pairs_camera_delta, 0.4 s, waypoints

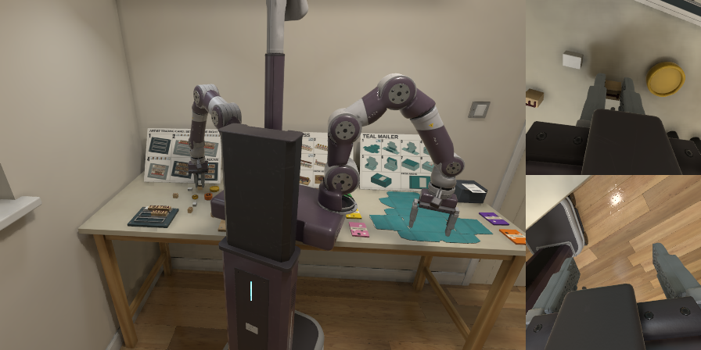R 544 170 917, -1 91 41, 90 19 -40, 94. L -321 48 1431, -2 91 41, 100 -2 8, 21. Base. Camera 674, 1 -91 -41

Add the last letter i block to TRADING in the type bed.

R: position x=+1 y=+1 z=-1 rotation rx=+0.1 ry=+0.0 rz=+0.0 | L: position x=+1 y=-27 z=-13 rotation rx=-0.3 ry=+0.1 rz=-0.3 grip=-5 | base forward=+0 left=+0 turn_left=+0.0
